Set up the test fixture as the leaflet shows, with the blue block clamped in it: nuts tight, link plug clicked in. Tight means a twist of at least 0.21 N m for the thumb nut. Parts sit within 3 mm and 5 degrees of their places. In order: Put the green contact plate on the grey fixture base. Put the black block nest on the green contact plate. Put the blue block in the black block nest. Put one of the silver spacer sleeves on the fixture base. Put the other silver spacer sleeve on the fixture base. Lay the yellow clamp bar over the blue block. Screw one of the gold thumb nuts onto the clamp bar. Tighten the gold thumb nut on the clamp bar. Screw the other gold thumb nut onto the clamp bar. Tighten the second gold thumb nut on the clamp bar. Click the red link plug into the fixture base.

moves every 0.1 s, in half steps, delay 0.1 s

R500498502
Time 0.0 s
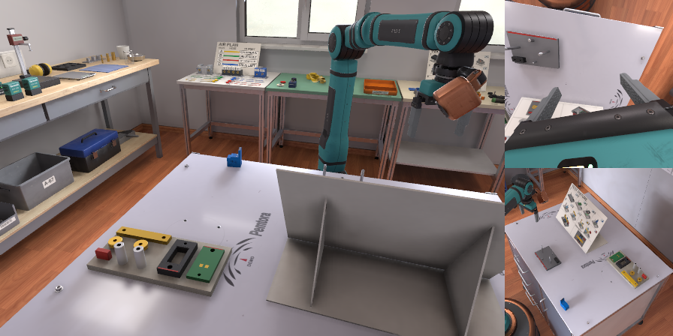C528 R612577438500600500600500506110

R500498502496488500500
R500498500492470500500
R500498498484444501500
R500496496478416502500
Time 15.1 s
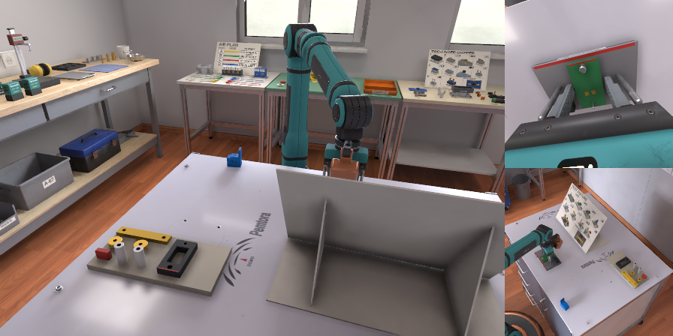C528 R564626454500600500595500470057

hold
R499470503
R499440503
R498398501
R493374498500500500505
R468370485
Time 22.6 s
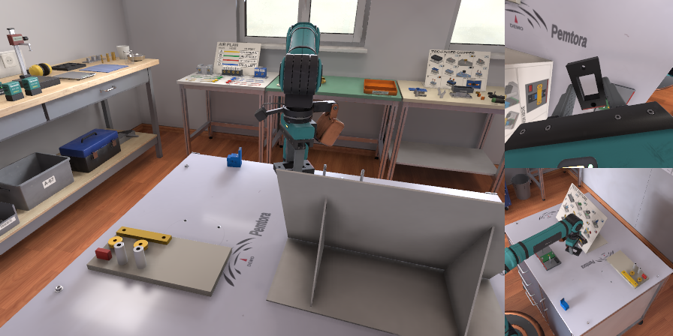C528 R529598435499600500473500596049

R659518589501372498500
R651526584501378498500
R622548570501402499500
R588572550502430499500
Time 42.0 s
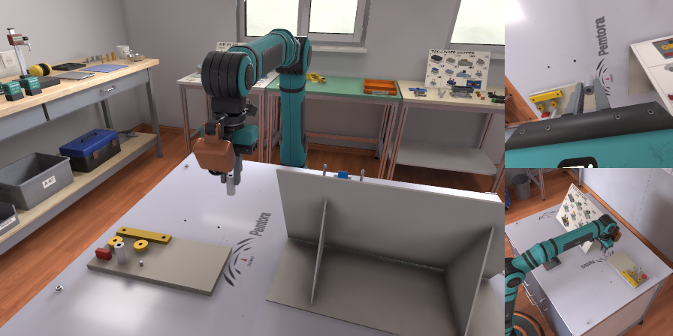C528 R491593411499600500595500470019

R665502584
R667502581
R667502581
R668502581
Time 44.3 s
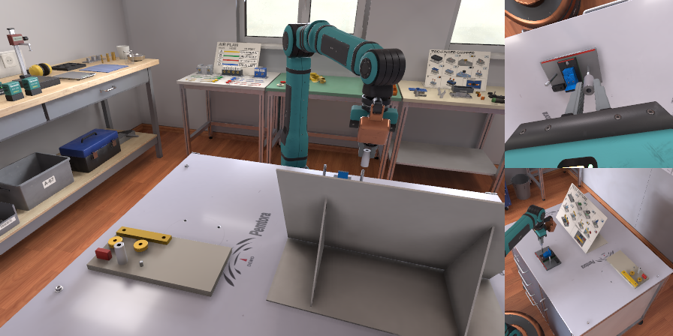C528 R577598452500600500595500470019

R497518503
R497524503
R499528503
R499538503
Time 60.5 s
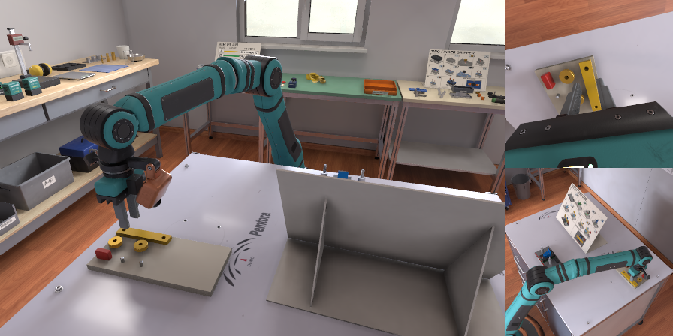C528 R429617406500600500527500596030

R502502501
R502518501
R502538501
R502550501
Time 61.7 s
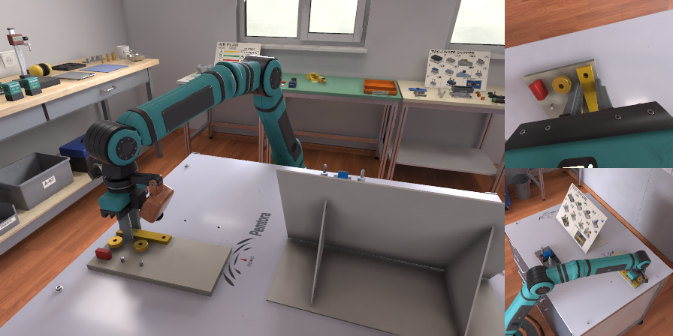C528 R429626406500600500527500596023

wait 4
R504496499
hold
hold
R502468501
R503438503
R507396504
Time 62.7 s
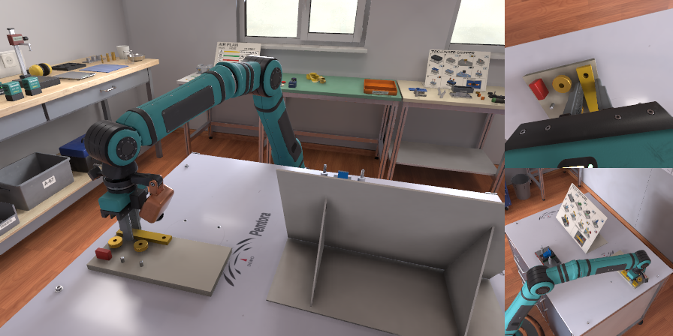C528 R429626406500600500527500596023

R519372509
R550374521
R584392534
R622426551
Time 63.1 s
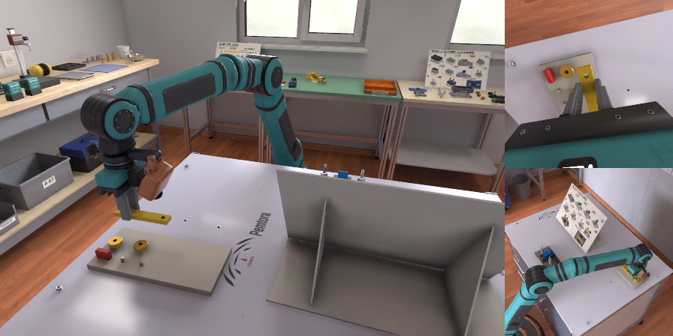C528 R431610407500600500527500596023

R650456560498502501500
R664480566
R670490571
R672494571
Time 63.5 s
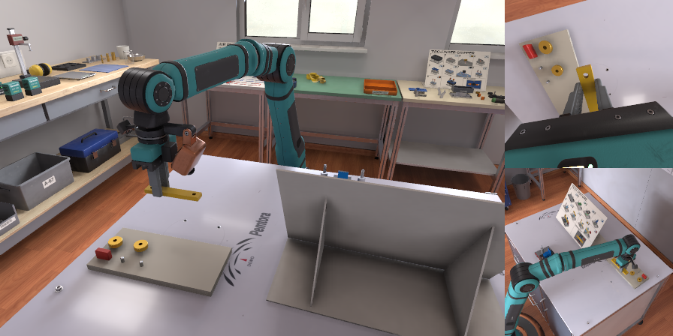C528 R450601414500600500528500596023

R673496571
R673496570
R671498571501502498500
R671498571
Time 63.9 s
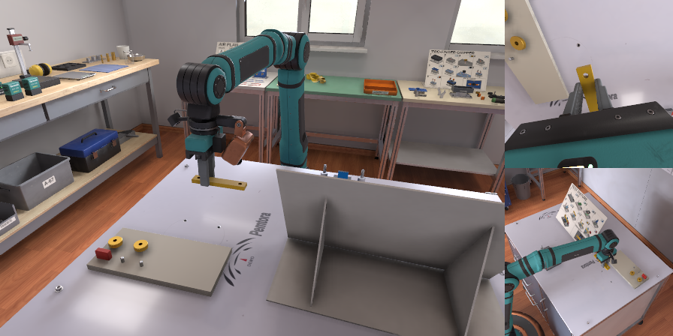C528 R476601425499600499528501596023

R671498573
R672496572
R672496572
R672496571499502498500
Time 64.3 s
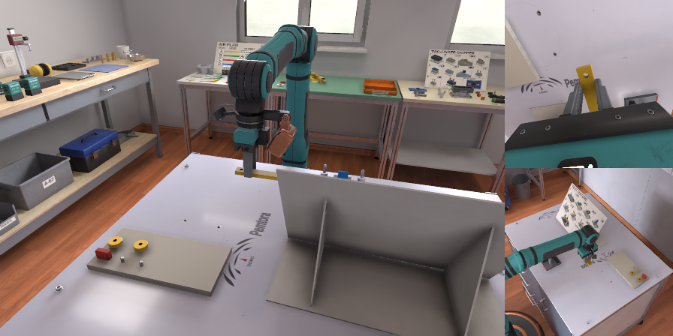C528 R502601435499600500529500596023

R671498569
R670498572
R670498571
R666500570
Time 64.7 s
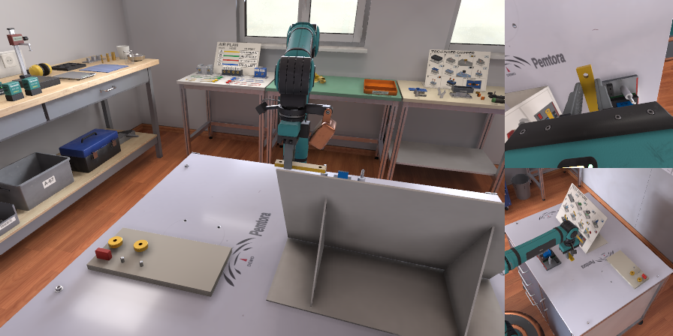C528 R527601446499600500530501596023

R656502565
R627512553
R592520539
R553518523
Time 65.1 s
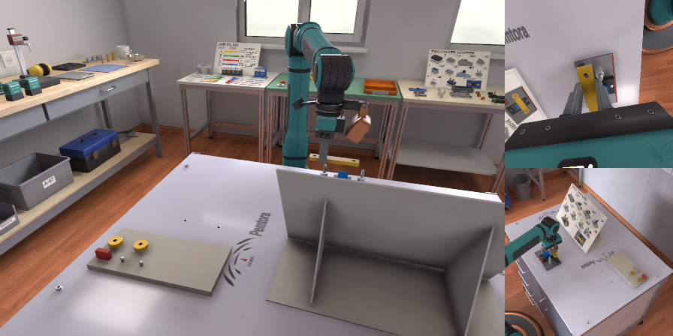C528 R551602455499600500530501595023

hold
R510502505
R503500503500502500500
hold
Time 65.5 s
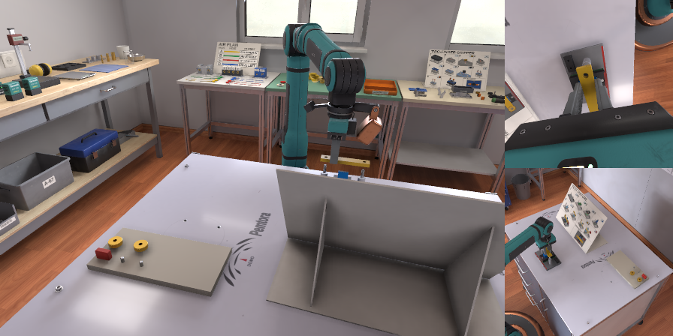C528 R558604458500600500530500595023

R501498502
hold
R501498502
R501506502
R501514502
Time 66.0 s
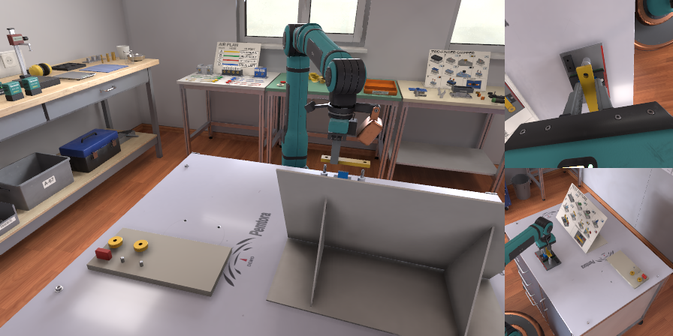C528 R558604458500600500530500595023

R501520502
R501522502
R501524502
R501528502
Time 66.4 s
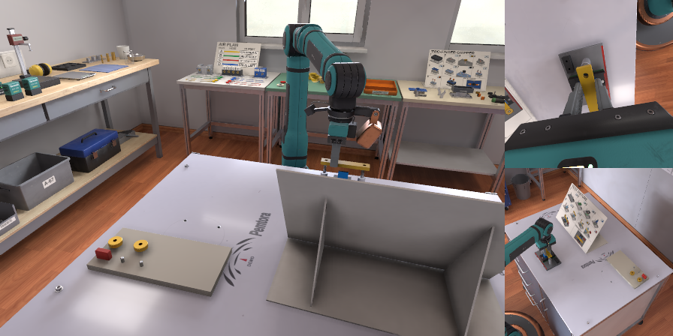C528 R558607458500600500530500595023

R501532502
R501536502
R501526502
hold
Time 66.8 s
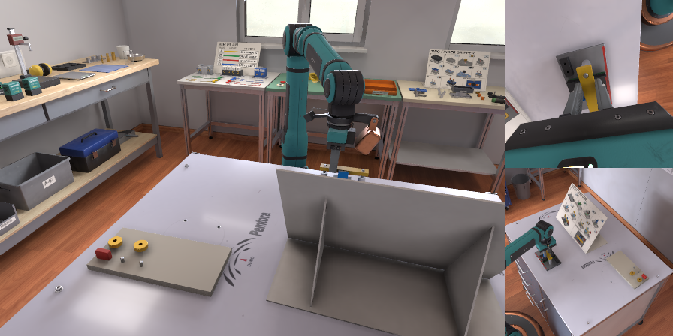C528 R558612458500600500531500595023

hold
hold
hold
R503498501500500500510
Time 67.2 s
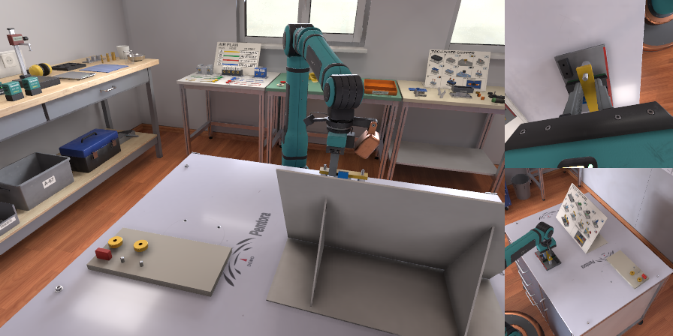C528 R558614458500600500531500595023

R503498501500500500508
R501498502
hold
hold
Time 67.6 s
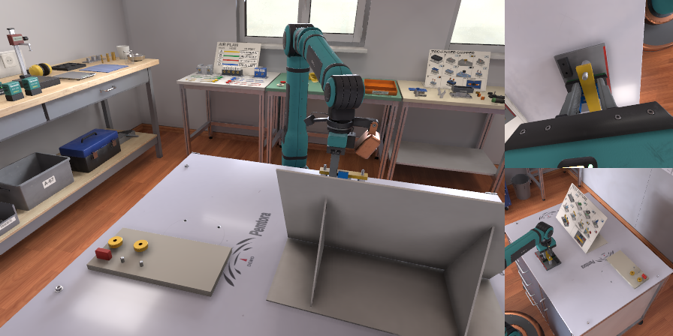C528 R558614458500600500530500595031

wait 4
R499498503
R497500503
hold
hold
hold
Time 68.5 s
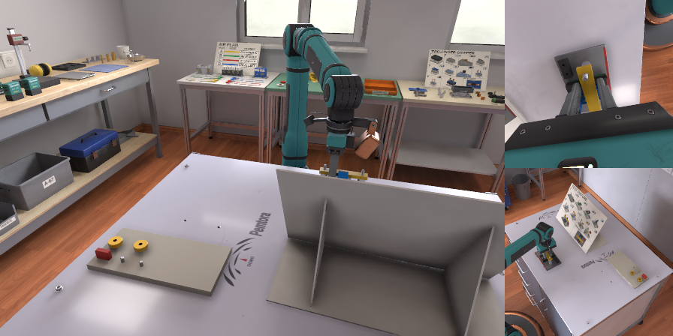C528 R558614458500600500531500595031

hold
R501472502
R496446499500500500511
R473426488
R443426472
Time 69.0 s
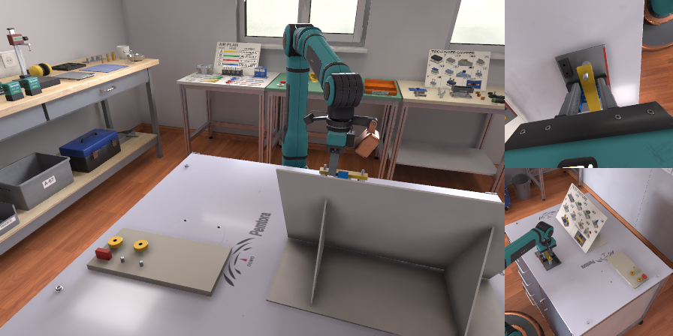C528 R558612458500600500530500595042

R404446451
R374466433
R354484423500500500500
R342492418
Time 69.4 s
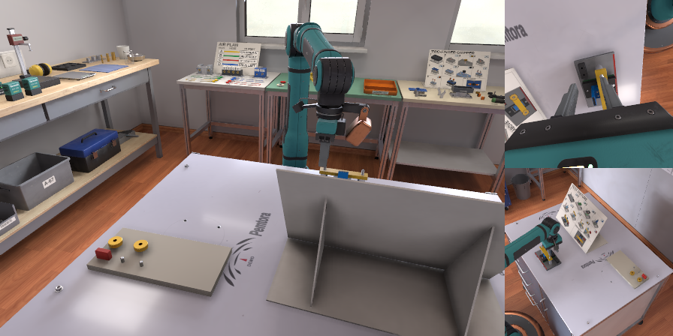C528 R547603452500600500530500595042

R339498417
R337498417
R337500416
R337498416
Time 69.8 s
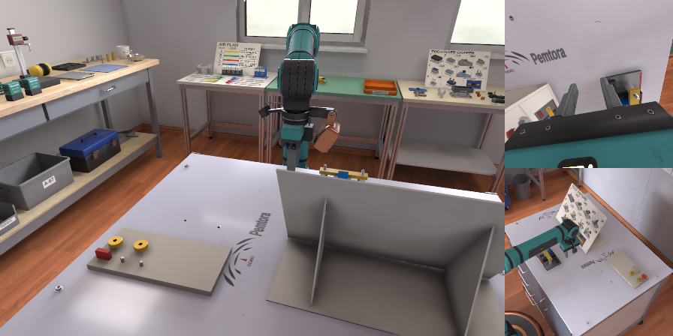C528 R523602440501600500530500595042

R337500416
R337500417
R337500417
R339500417
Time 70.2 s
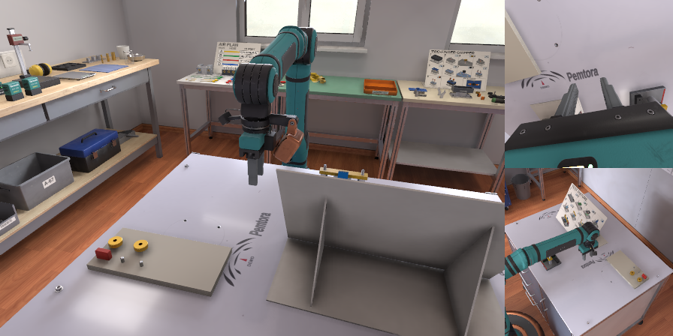C528 R499602427501600500530500595042

R339498415
R339498415
R339500415
R339500417
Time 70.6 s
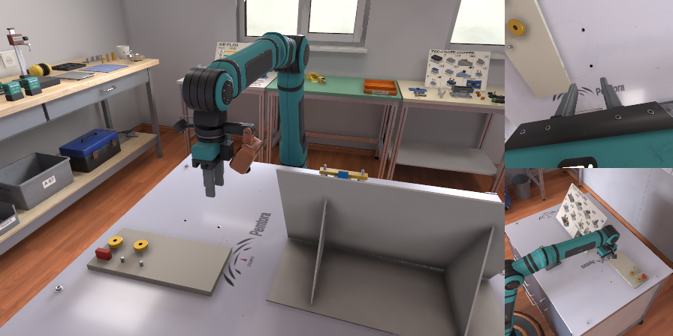C528 R475602414501600500530500595042

R342506418
R349514420
R369542432
R397568447
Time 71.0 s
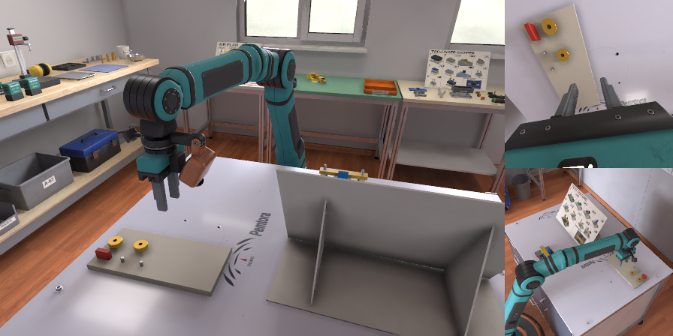C528 R451602401501600500530500595042

R435580466
R467574481
R487550494
hold
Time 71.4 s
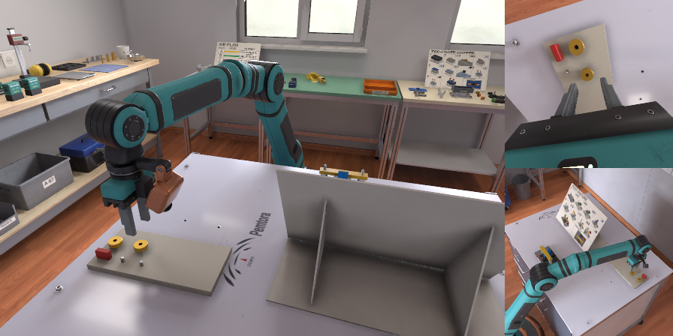C528 R438613394501600500530500595042

R502510499
hold
hold
R503498501
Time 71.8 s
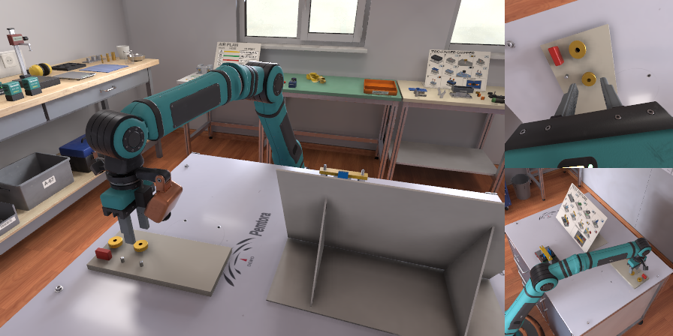C528 R437617394500600500530500595042

hold
hold
R503496501
R504496501
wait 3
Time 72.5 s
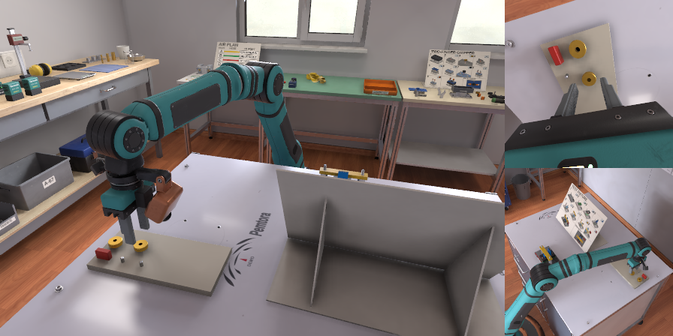C528 R437617394500600500530500595042

hold
R503518501
R503538501
R503550501
R503548501
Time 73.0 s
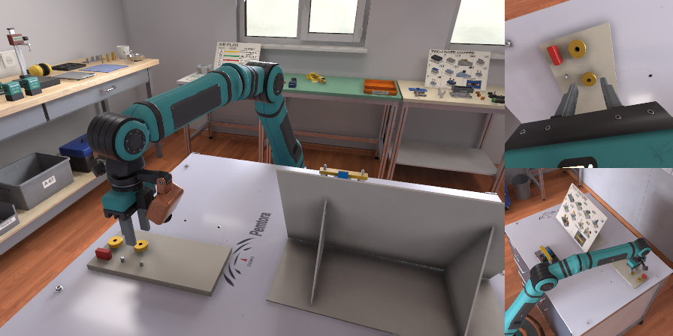C528 R437619394500600500530500595042

R503530501
R503516503
hold
R503498501500500500476
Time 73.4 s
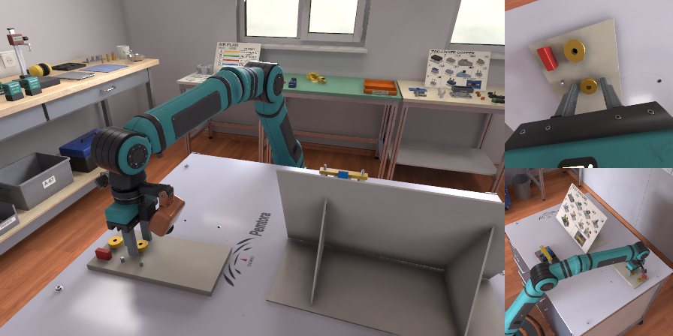C528 R437625394500600500530500595042

hold
hold
hold
hold
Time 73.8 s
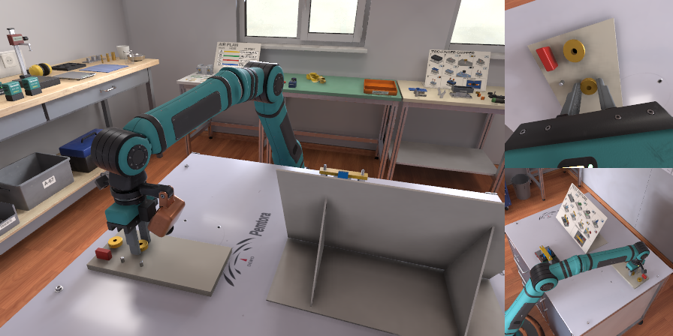C528 R437625394500600500530500595029

hold
R503470501
R503440501
R508398504498498501500
R518372509500494500500
R547374521500482500500
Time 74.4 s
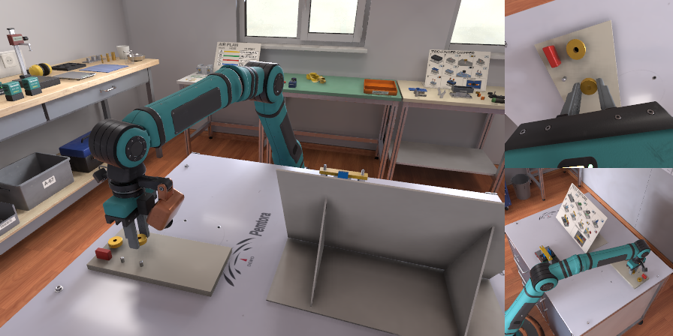C528 R438619394500600500530500595029

R582390535500468500500
R619426551500454500500
R647456561500444500500
R663480568500438500500
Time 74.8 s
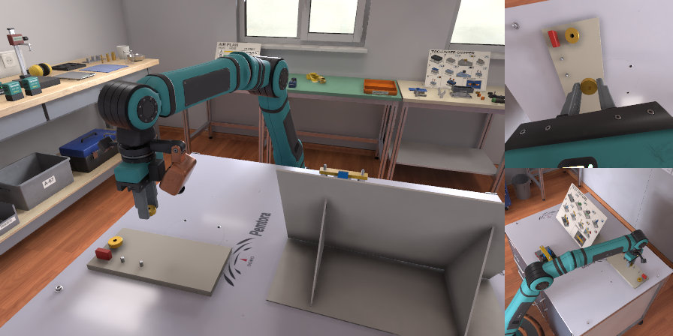C528 R447602398500600500518500598029

R668492571500436500500
R670496572500434500500
R670496573500434500500
R669498572500434498500
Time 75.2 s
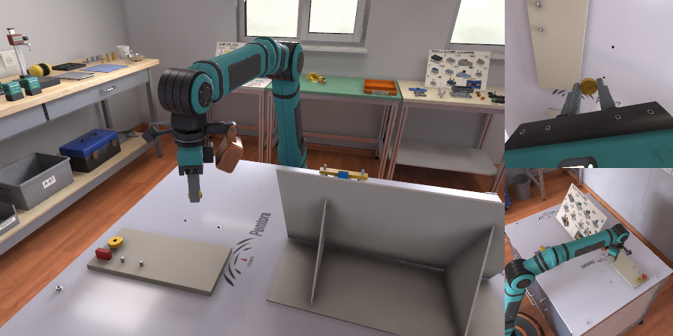C528 R471600408499600500485500599029

R670498572500434498500
R670498572501434498500
R670496572501434498500
R669496574501434498500
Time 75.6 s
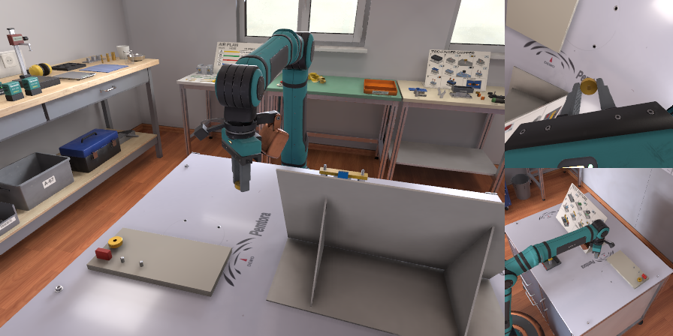C528 R496600418500600499452500588029

R668496572501434498500
R669498573501434498500
R669498572501434499500
R669498572501434499500
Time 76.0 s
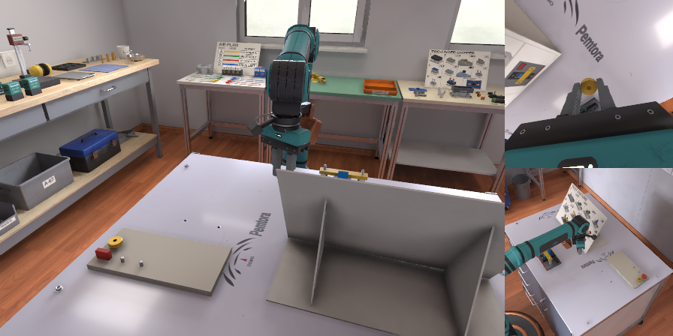C528 R522600429500600500425500566029

R669496573500434500500
R669496572499434498500
R668498572499434498500
R664500570501436497500
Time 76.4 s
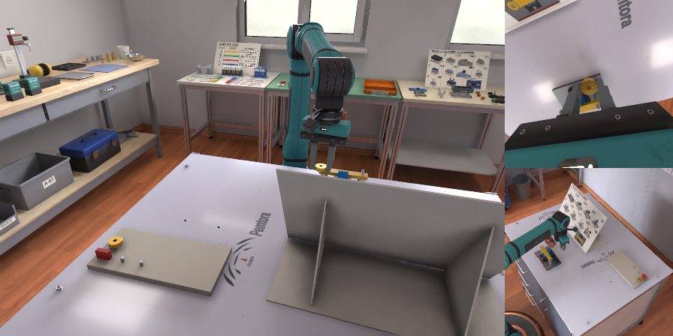C528 R547600439499600500407499537029

R654504566501440498500
R624512555502452498500
R590520541502464498500
R554518525
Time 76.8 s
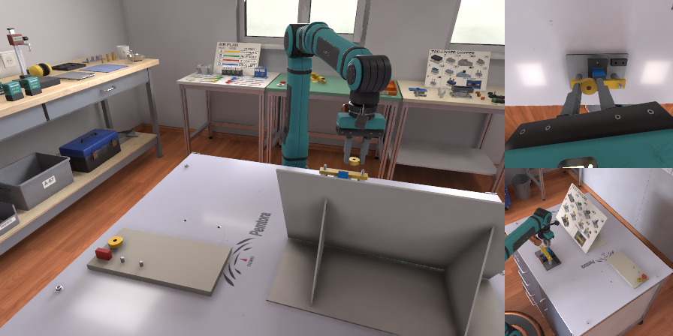C528 R571601449499600500400499506029

hold
R510502504500496500500
hold
R500498502
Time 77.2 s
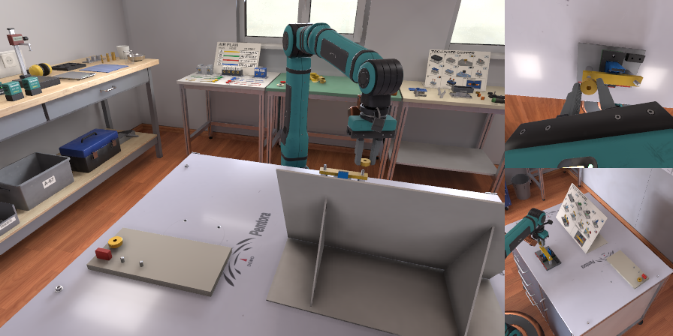C528 R577604452500600500400500497029

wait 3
R498498502
R496498502
hold
hold
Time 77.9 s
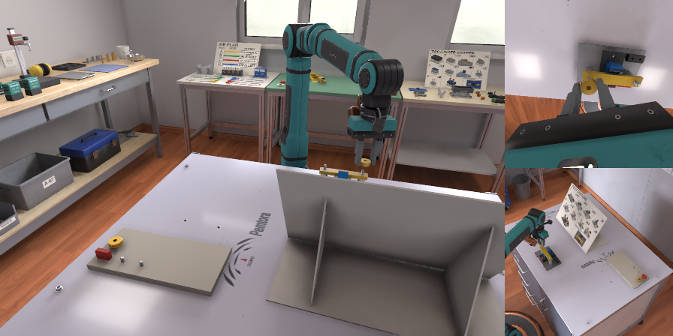C528 R577604452500600500400500497029

hold
hold
R500508502
R500518502
R500524502
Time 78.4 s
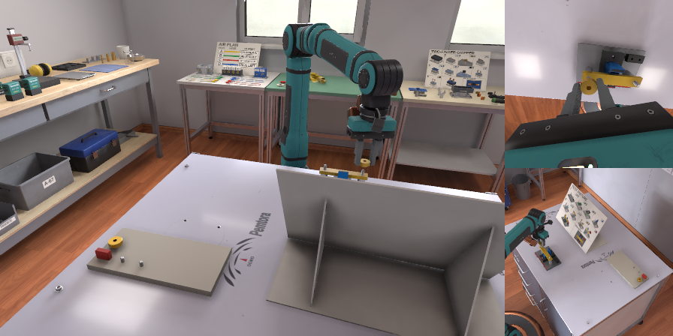C528 R577604452500600500400500497029

R498524504
R498520504
R498518502
R500512502
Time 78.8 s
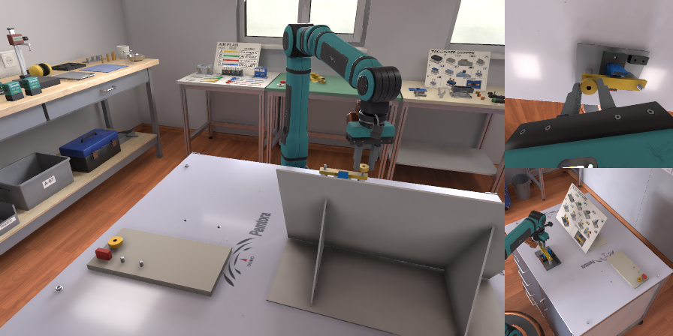C528 R577608452500600500400500497029

hold
hold
hold
R498500502500544500500
R498500502500590500500
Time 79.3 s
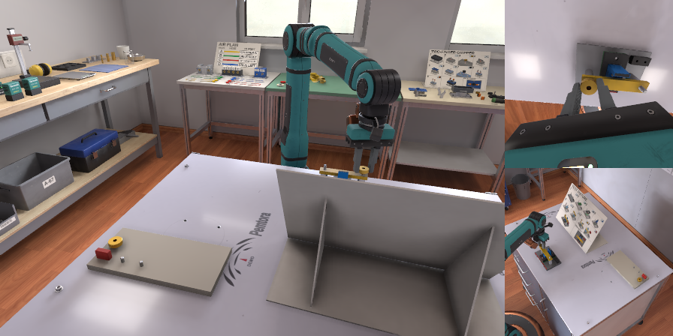C528 R577609452500600500400500497029

R498500502500630500500
R498500502500646500500
R499500502500652500500
R499500503500654500500
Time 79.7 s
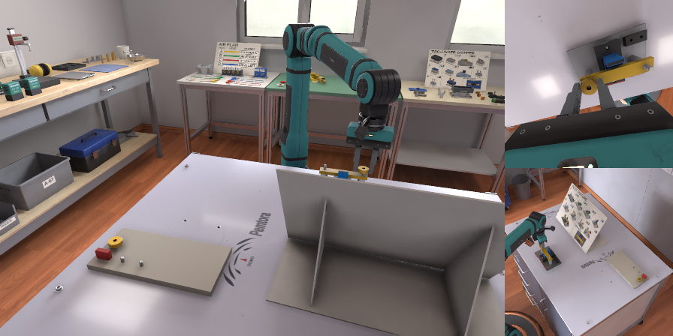C528 R577609452500600500412500547029

R500500503500654500500
R499500502500654500500
R499500502500654500500
R499500502500654500500
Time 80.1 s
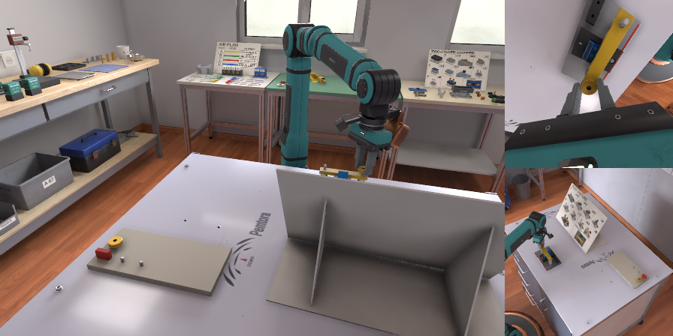C528 R577610452500600500472500596029

R500500502500654500500
R498498502500654500500
R499498503500656500500
R499498503500656500500
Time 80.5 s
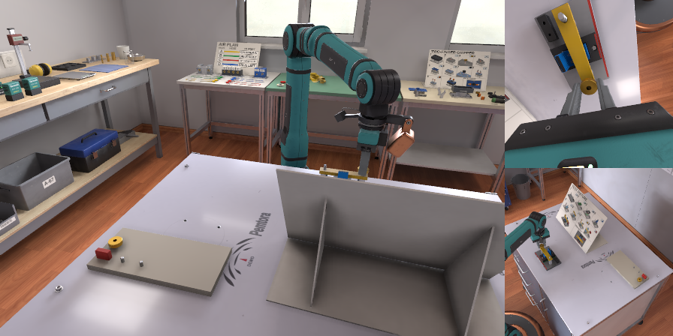C528 R577610452500600500549500587029

R500498503500654500500
R499498502500654500500
R499498502500654500500
R500498502500654500500
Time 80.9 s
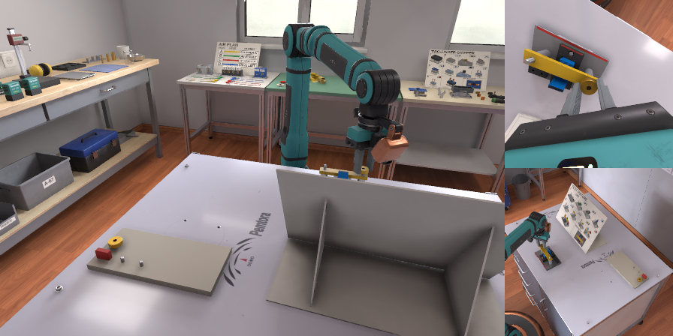C528 R577610452500600500597500525029

R498498502500654500500
R498498502500652500500
R499498503500654500500
R499498503500654500500
